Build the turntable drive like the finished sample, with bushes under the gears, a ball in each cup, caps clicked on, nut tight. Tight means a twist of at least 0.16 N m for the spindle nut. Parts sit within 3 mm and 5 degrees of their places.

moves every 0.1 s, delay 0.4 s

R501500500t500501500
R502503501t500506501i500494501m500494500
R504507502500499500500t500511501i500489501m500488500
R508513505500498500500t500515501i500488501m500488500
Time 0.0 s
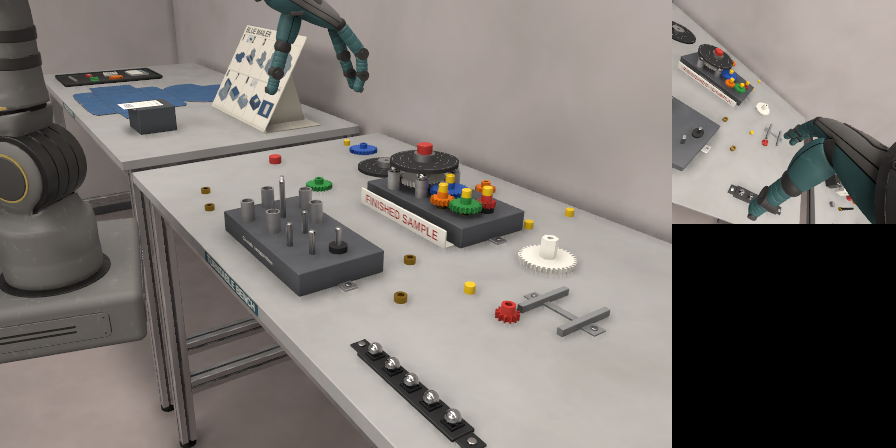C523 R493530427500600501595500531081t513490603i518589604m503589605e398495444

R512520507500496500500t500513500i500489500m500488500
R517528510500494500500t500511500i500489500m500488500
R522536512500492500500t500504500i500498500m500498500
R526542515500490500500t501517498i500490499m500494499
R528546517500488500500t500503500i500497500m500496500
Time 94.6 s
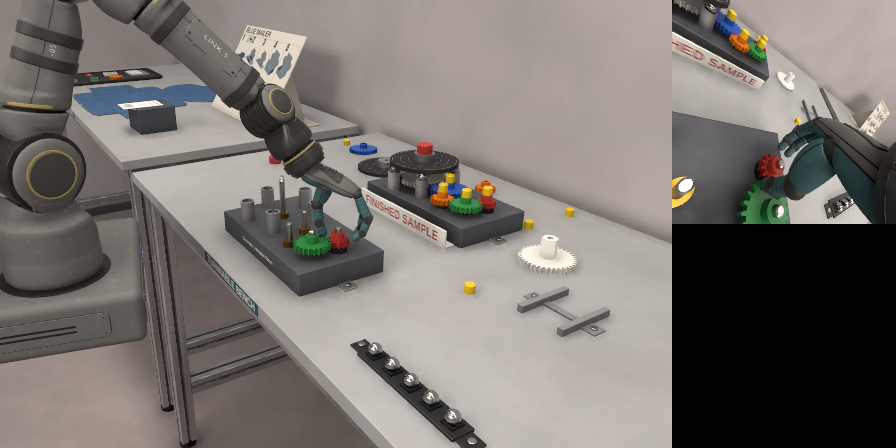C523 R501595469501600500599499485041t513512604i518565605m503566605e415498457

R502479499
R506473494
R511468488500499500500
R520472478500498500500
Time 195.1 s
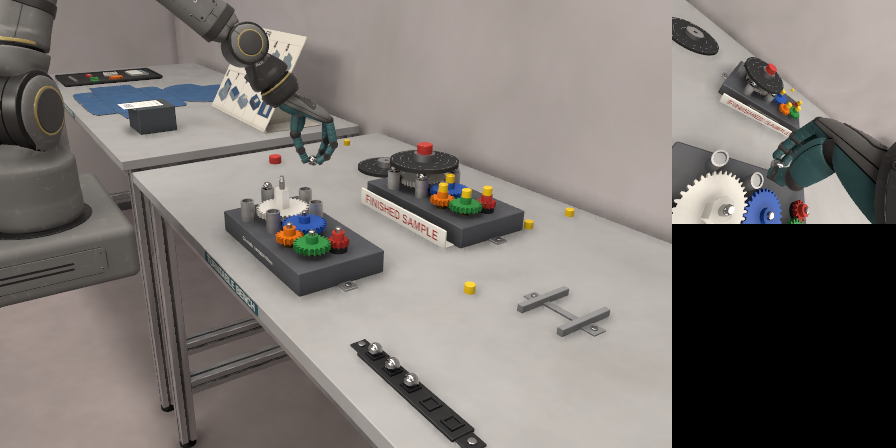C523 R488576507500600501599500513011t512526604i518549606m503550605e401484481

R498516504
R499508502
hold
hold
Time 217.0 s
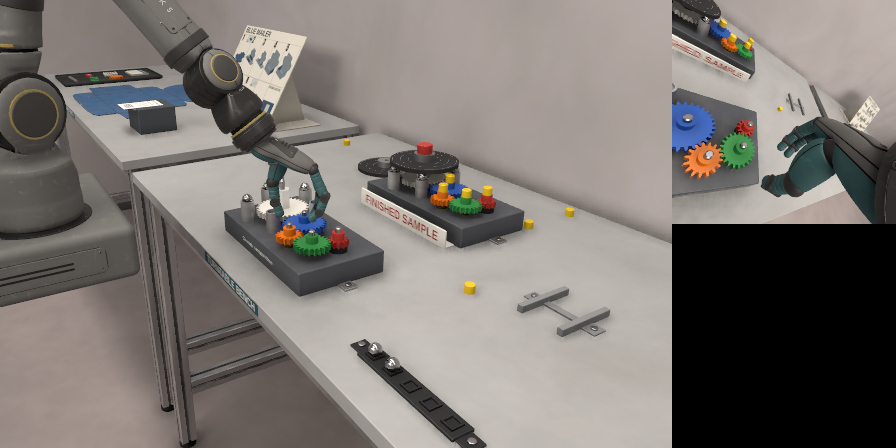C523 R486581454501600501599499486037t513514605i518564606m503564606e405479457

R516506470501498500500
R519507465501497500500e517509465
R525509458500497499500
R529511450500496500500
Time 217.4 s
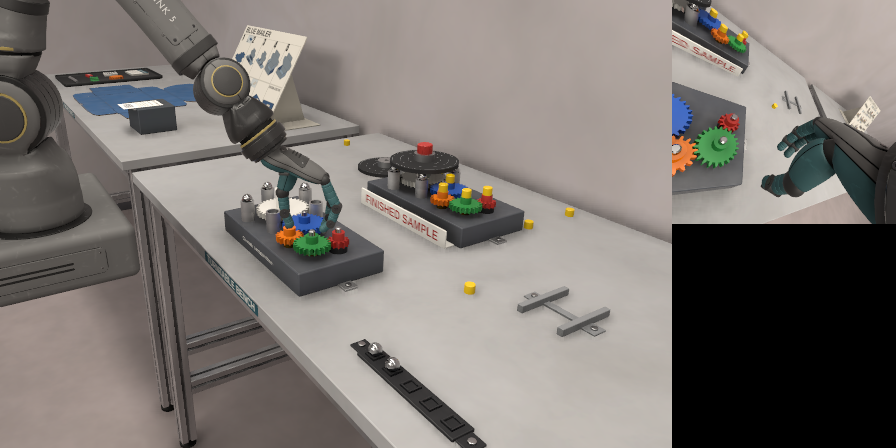C523 R490583447501600500599499488037t513514605i518564606m503564606e410480451

R532511445500496500500
R533510444
R534510445500497499500
R533514448
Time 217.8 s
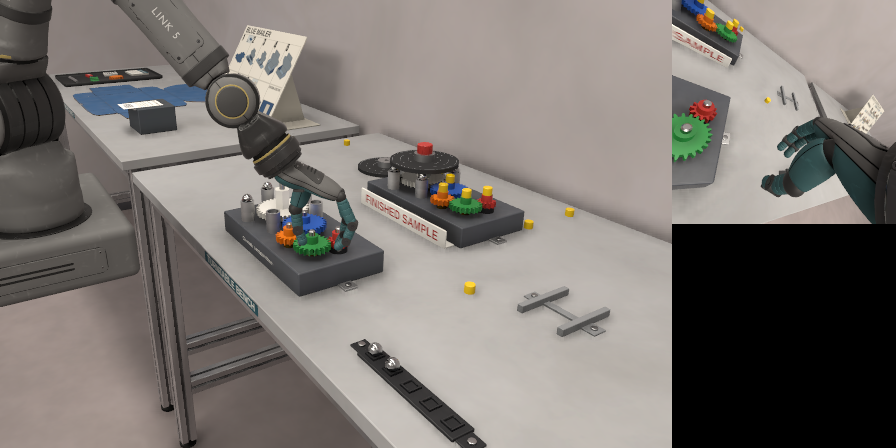C523 R497585436500600501600500491037t513514605i518564606m503564606e416483439

R530521452500497499500
R525528461
R519533470
R513533479
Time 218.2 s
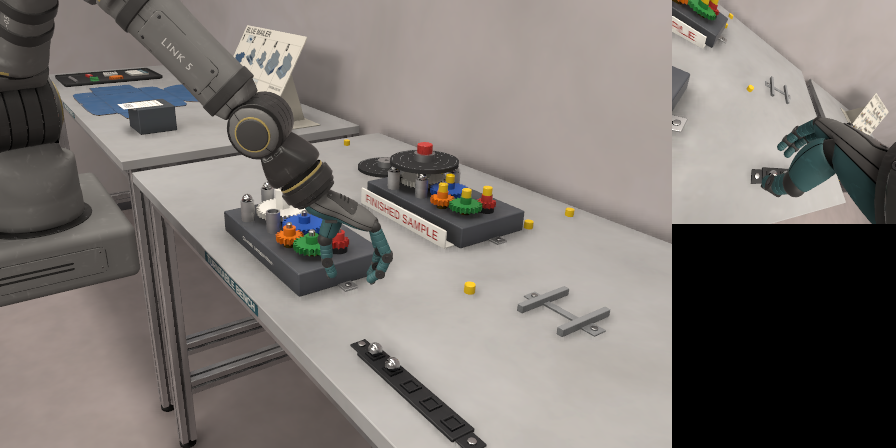C523 R507588418500600501600500494037t513514605i518564606m503564606e422493423

R508530487
R504524493
R501518497
R500511498
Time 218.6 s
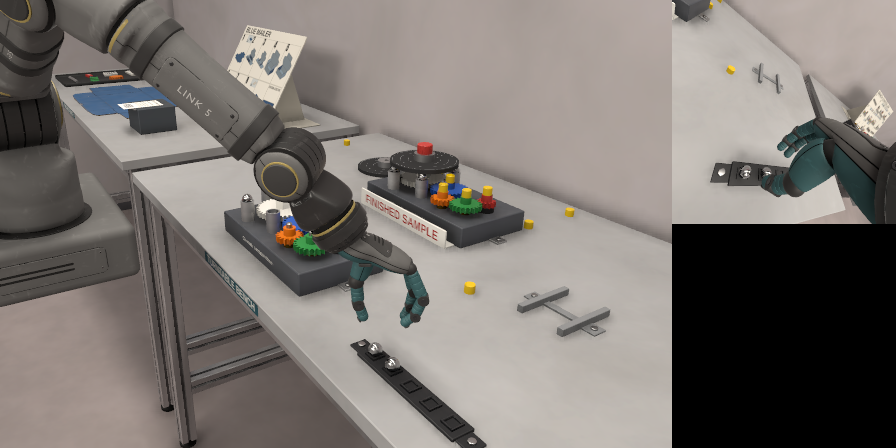C523 R515597406500600502600500497037t513514605i518564606m503564606e427505413

R500506500
hold
hold
hold
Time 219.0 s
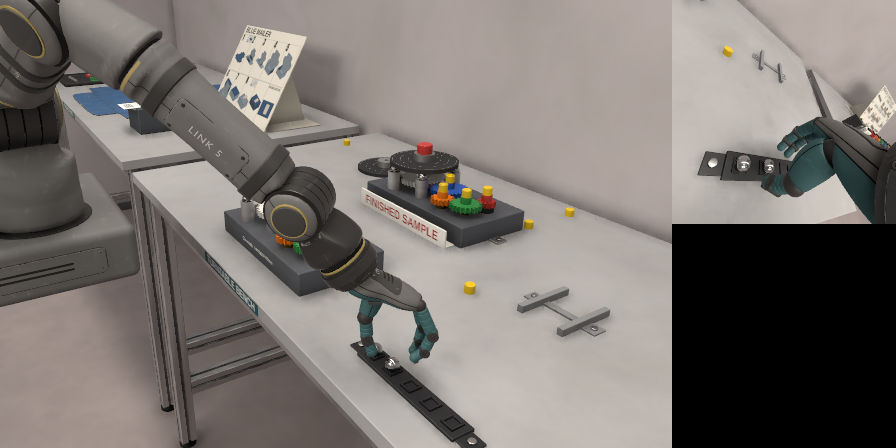C523 R517605403500600501600500497037t513514605i518564606m503564606e429509411

hold
hold
hold
R500499501
hold
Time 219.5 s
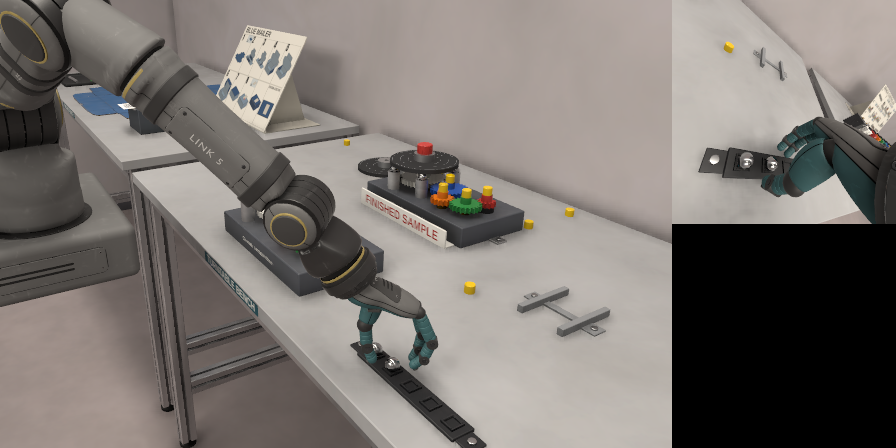C523 R516606403501600501600500497037t513514605i518564606m503564606e430510411

hold
hold
R500501501
R500503501
R500505501
R500506501
R501506501
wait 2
R501501500
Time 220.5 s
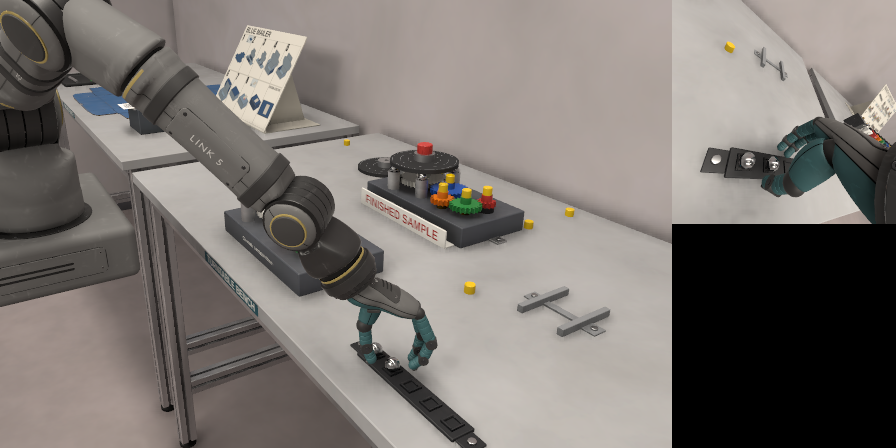C523 R516607403500600501600500497037t513514605i518564606m503564606e430510411

hold
hold
hold
Rt500504500i500496500m500496500
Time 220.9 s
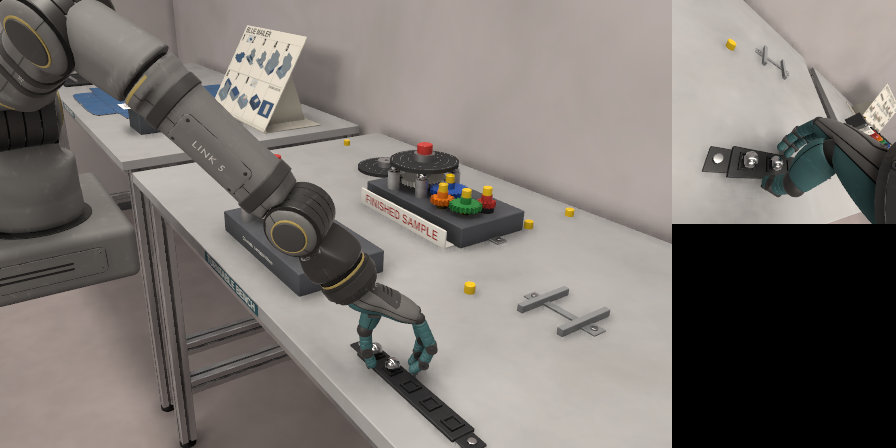C523 R517608403501600501600499497037t513514605i518564606m503564606e431511411

Rt500506500i500493500m500494500
hold
Rt500505500i500493500m500494500
Rt500505500i500493500m500494500
Rt500505500i500493500m500494500
Rt500505500i500493500m500494500
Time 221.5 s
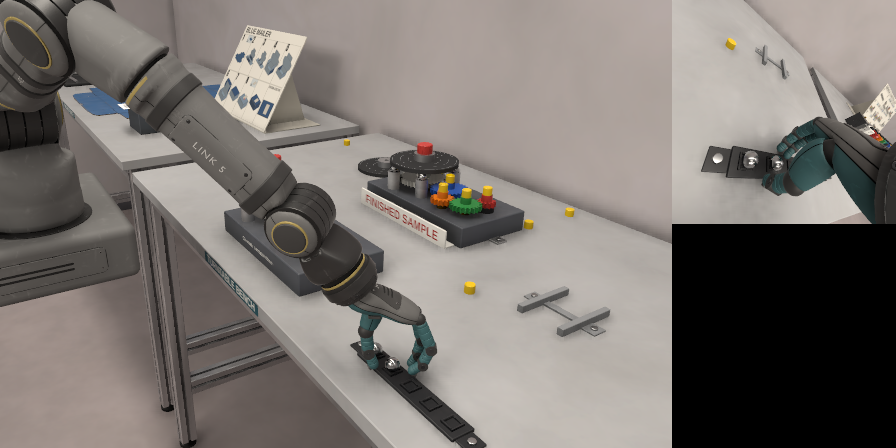C523 R517608403501600501600500497029t513518605i518560606m503560606e431511411

Rt500505500i500493500m500494500
Rt500500499i500498499m500494499
Rt500500499m500494499
Rm500494499
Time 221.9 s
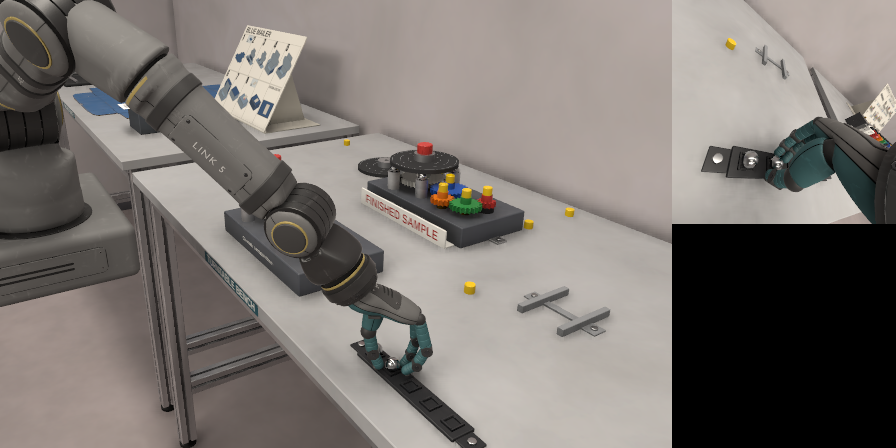C523 R517608403501600501600500497017t513523605i518552606m503553606e431511411

Rt500505499i500495499m501500500
Rt501510498i500492498m501500499
hold
Rm500498498
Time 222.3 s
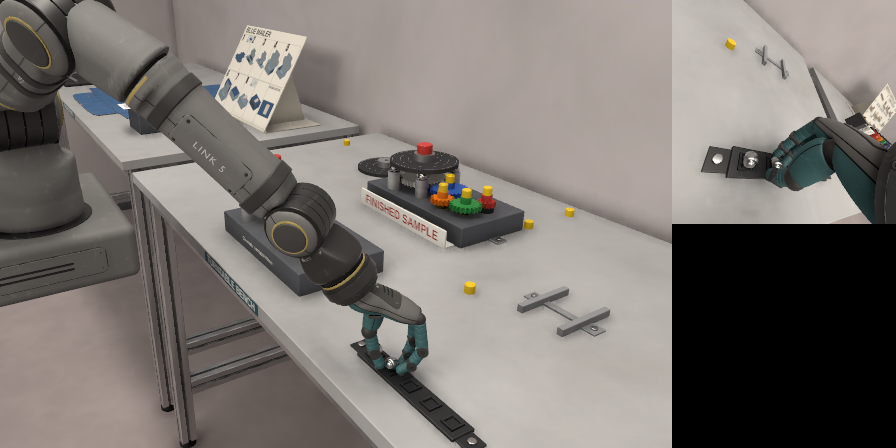C523 R517608403501600501600499497013t513523605i518551606m503547605e431511411

R500498501
R500494501m500497499
R499487501
R499479501i499492498
